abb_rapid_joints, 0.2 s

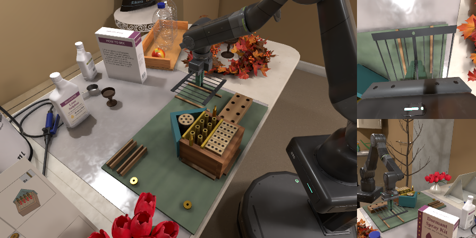R joints 36 47 72 0 61 2, 481 -393 99, 0 0 -100, -62 -78 0, 7. Torso joints 380. Camera 610 354 671, -3 -69 -73, -100 7 -2
MoveAbsJ [36.4,46.8,72.1,-0.2,60.9,2.3], vmax, fine, tool0;
g_MoveTo 7.4;
Set_torso [380.0];

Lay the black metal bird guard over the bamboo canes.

MoveAbsJ [36.4,46.0,71.6,-0.2,62.5,2.3], vmax, fine, tool0;
g_MoveTo 0.0;
